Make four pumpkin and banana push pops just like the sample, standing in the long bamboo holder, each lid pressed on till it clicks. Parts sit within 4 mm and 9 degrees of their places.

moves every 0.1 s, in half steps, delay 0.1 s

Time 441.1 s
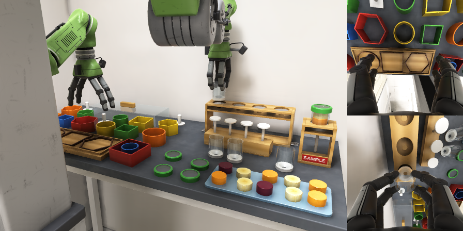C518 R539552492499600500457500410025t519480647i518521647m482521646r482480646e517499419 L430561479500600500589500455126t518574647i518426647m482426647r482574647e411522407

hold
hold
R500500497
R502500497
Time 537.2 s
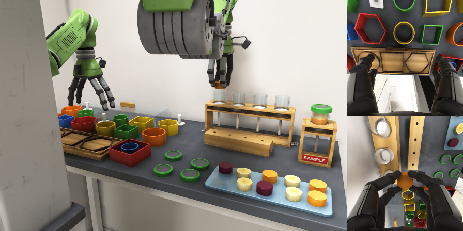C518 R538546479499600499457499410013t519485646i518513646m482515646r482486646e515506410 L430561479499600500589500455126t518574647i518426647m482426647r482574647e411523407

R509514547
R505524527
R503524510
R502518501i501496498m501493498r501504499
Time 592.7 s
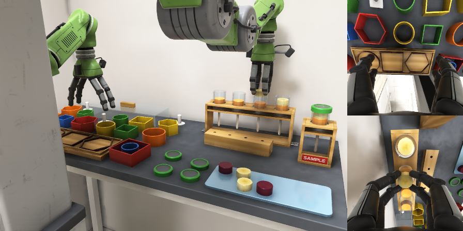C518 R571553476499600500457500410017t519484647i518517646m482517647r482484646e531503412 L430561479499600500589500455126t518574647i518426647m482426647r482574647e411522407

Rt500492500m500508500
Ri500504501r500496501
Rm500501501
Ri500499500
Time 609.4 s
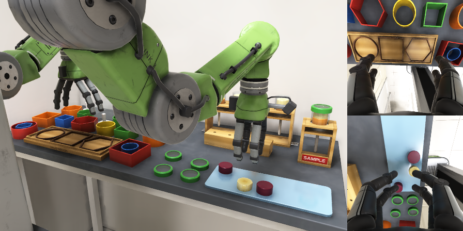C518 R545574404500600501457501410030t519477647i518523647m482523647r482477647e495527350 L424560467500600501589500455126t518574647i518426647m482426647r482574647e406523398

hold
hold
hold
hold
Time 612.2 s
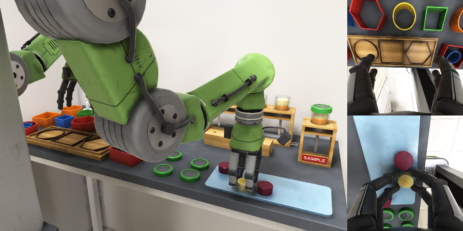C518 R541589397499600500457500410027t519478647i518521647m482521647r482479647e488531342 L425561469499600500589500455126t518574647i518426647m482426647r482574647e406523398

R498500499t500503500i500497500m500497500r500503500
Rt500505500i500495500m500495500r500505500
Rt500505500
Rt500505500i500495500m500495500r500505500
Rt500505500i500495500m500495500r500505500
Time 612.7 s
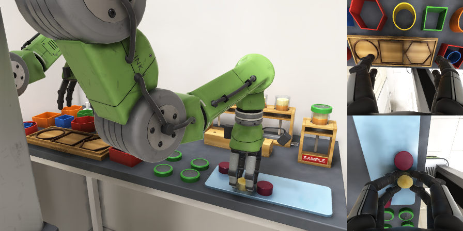C518 R541590397499600500457500410018t519483647i518517647m482517647r482483647e488531342 L425561469499600500589500455126t518574647i518426647m482426647r482574647e406523398

Rt500501500i500499500m500495500r500501500
Rt500503498i500496498m500496498r500504498
Rt500505498i500493497m500494497r500507497
hold
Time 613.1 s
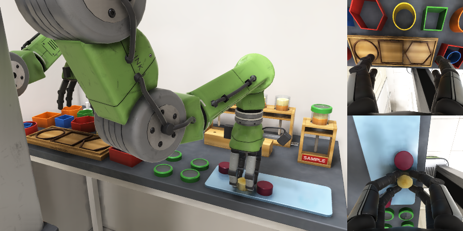C518 R541590397499600500457500410015t519485647i518516646m482515647r482484646e488531342 L425561469499600500589500455126t518574647i518426647m482426647r482574647e406523398

Rr500505498
Ri500496499
Rr500502499
Ri500498499
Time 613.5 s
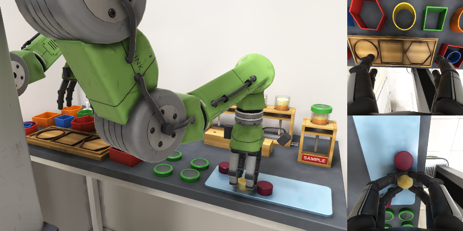C518 R541590397499600500457500410011t519486646i518513646m482514646r482487645e488531342 L425561469499600500589500455126t518574647i518426647m482426647r482574647e406523398

R500498497
R501490498
R501480498
R500468500
R501454506
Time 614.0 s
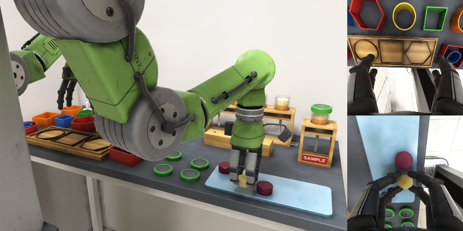C518 R541587397499600500457500410011t519486646i518513645m482514646r482487645e488530342 L425561469499600500589500455126t518574647i518426647m482426647r482574647e406523398

R500446526
R500444548
R500450568
R500458581
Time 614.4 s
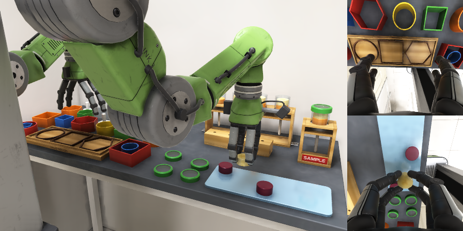C518 R541575405499600500457500410011t519486646i518513645m482514646r482487645e492528346 L425561469499600500589500455126t518574647i518426647m482426647r482574647e406523398

R499460586
R497460584
R497458582
R497456582
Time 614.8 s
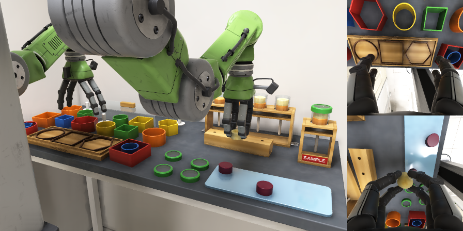C518 R541567424499600499457499410011t519486646i518513645m482514646r482487645e501524360 L425561469499600500589500455126t518574647i518426647m482426647r482574647e406523398

R498458580
R500458581
R499458586502500501500
R499458588
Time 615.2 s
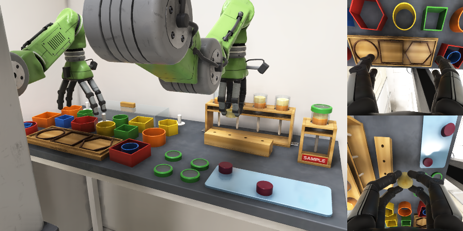C518 R541558443499600499457499410011t519486646i518513645m482514646r482487645e507517375 L425561469499600500589500455126t518574647i518426647m482426647r482574647e406523398

R499460586t499504498r501501500
R499462586
R499468586
R498474587
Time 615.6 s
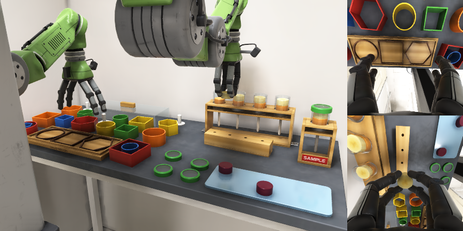C518 R540550463498600499457498410011t519486646i518513645m482514646r482487645e512508393 L425561469499600500589500455126t518574647i518426647m482426647r482574647e406523397

R498482590
R499488588
R499494578
R499502566
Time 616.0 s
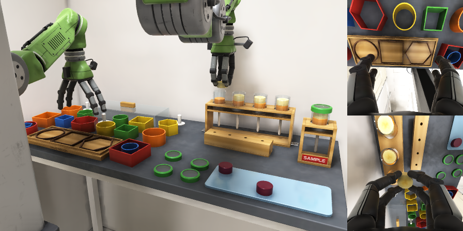C518 R540546483498600498457498410011t519486646i518513645m482514646r482487645e515498410 L425561469499600500589500455126t518574647i518426647m482426647r482574647e406523397

R500512546
R499520524
R498522509
R500518500
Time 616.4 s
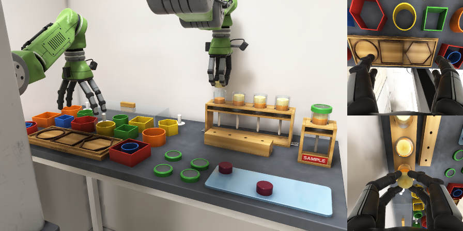C518 R540549492498600499457498410011t519486646i518513645m482514646r482487645e516490419 L425561469500600500589500455126t518574647i518426647m482426647r482574647e406523397

hold
R501502496
Ri501499500m501495498r501501500
R500500497
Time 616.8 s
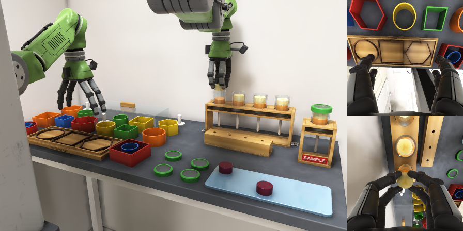C518 R540551492499600500457499410011t519486646i518513645m482514646r482487645e516491419 L425561469500600500589500455126t518574647i518426647m482426647r482574647e406523397

hold
R501500496
R501500496
R501502496
R501502496
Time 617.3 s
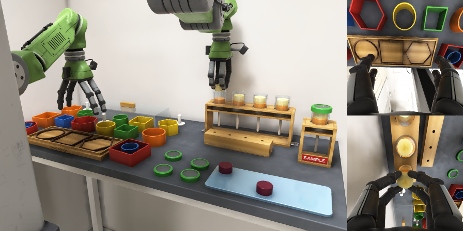C518 R540552492499600500457499410011t519486646i518513646m482514646r482487646e516491419 L425561469500600500589500455126t518574647i518426647m482426647r482574647e406523397

R501502496
R501502496
hold
R498498496
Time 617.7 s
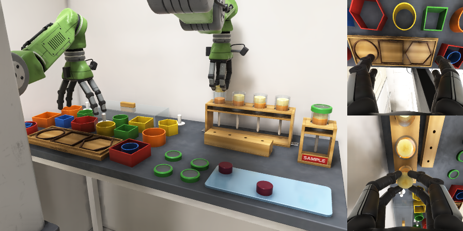C518 R540553492499600500457499410011t519486646i518513646m482514646r482487646e516492419 L425561469500600500589500455126t518574647i518426647m482426647r482574647e406523397

R498498496
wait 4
R498498496t500503499i501499500m501496499r501501500
Rt500501500m500499500
Rt500499500i500501500m500501500r500499500
Rt500499500m500501500r500498500
Rt500498500i500503500m500502500r500497500
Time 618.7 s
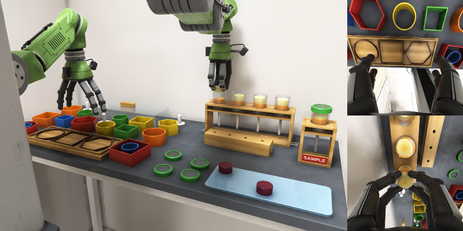C518 R540553492499600500457499410012t519486646i518513646m482515646r482487646e516492419 L425561469500600500589500455126t518574647i518426647m482426647r482574647e406523397

Rt500498500i500503500m500502500r500497500
Rt500494500i500507500m500506500r500494500
Rt500491500i500509501m500509500r500491501
Rm500507500
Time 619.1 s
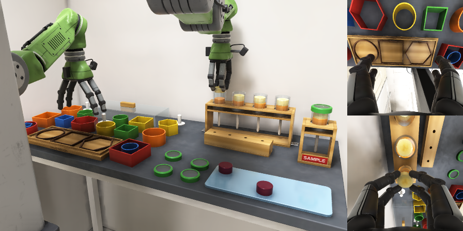C518 R540553492499600500457499410019t519482646i518517646m482518646r482483646e516492419 L425561469500600500589500455126t518574647i518426647m482426647r482574647e406523397

hold
Rr500497500
Rm500501500
Ri500501500
hold
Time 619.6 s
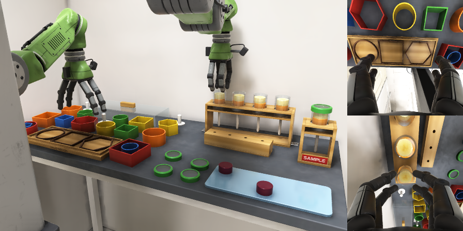C518 R540553492499600500457499410034t519475647i518525647m482525646r482475647e516492419 L425561469500600500589500455126t518574647i518426647m482426647r482574647e406523397

hold
R498488496
R498480493
R493478479
R487480462
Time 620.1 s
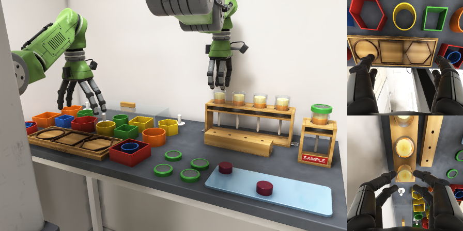C518 R540550491499600500457500410034t519475647i518525647m482525646r482475647e516492419 L425561469500600500589500455126t518574647i518426647m482426647r482574647e406523397

R477490441 L500498497
R472500425
R468512414
R468520411
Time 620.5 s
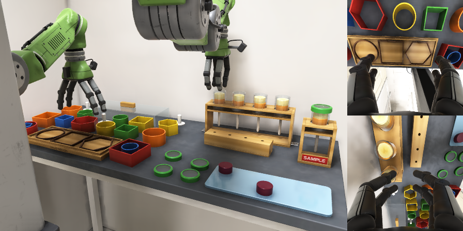C518 R535549478499600501457501410035t519475647i518525647m482525646r482475647e513502408 L425561469500600500589500455126t518574647i518426647m482426647r482574647e406523397

R470530415
R470540418t499497500i500503500m500503500r500497500
R472548422t499492500i500509500m500509500r500491500
R474550423m500508500r500492500
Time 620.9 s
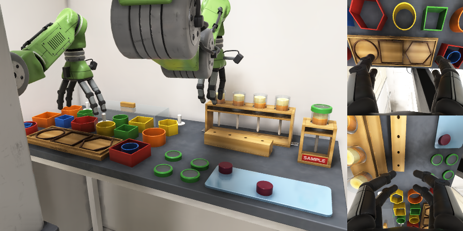C518 R528556460499600501457501410037t519473647i518526647m482526646r482474647e507514391 L425561469500600500589500455126t518574647i518426647m482426647r482574647e406523398

R472550422
R472552419
R473552421
R474552423
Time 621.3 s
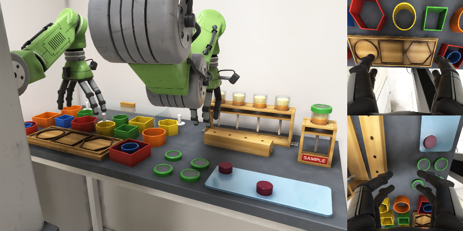C518 R522567443499600501457500410051t518467647i518534647m482533646r482467647e501524374 L425561469500600500589500455126t518574647i518426647m482426647r482574647e406523398

R476556433
R482560448500500500500
R489560466
R495554481
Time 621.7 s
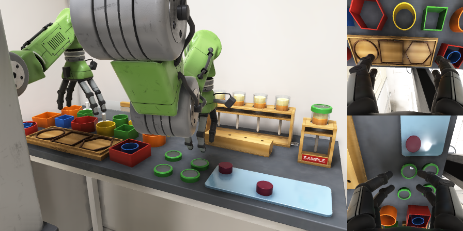C518 R518580430499600501457500410051t518467647i518534647m482533646r482467647e497531359 L425561469500600500589500455126t518574647i518426647m482426647r482574647e406523398

R496538492
R498522496
R498510496
hold
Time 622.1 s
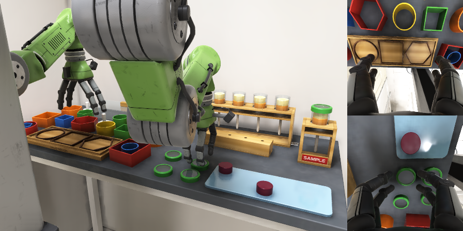C518 R517588429499600500457500410051t518467647i518534647m482533646r482467647e496533356 L425561469499600500589500455126t518574647i518426647m482426647r482574647e406523398

hold
hold
R500502497i500499500r500501500
R500506497t500504499i500494499m500494499r500506499
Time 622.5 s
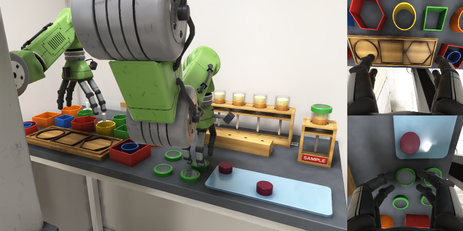C518 R517588428499600501457500410051t518467647i518534647m482533646r482467647e496534355 L425561469500600500589500455126t518574647i518426647m482426647r482574647e406523398

R500510497t500501500i500498500m500499500r500501500
R500512497t500504499i500495499m500495499r500505499
R500512497t500499501i500501501m500502501r500498501
R498512499i500501500r500498500
